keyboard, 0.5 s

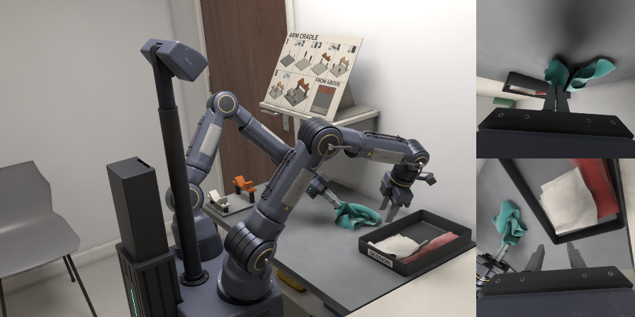R 369 765 1436, -27 92 28, 10 32 -94, 44. L 260 832 1658, 66 67 -35, 44 3 90, 2. Base. Camera 913, -4 35 93, 99 11 0

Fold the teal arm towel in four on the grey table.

R> a25 r4 w6 i3 e12 j9 L> a30 r35 s2 i7 e4 j3 x1
